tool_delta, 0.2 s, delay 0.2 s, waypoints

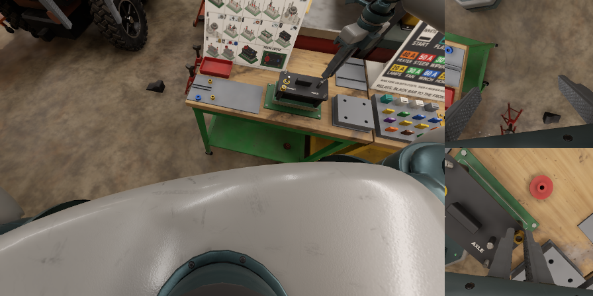R 408 429 471, 0 100 0, 91 0 40, 16. L -369 261 490, 0 100 0, -98 0 -18, 128. Head -10 69. Camera 555, 0 93 36, 100 0 0

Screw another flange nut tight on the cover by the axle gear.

R499500505500500501484 L500500500500500500500 E497497
